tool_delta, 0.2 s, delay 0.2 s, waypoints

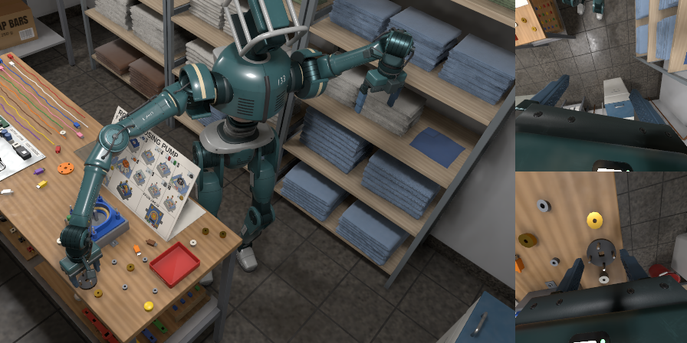R -372 1308 735, 0 100 1, -66 1 -75, 66. L 459 816 1091, 0 100 0, 92 0 40, 110. Base. Camera 2206, 9 72 69, 99 -12 0

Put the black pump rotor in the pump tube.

R500501506500500500500 L500500500 B500500500
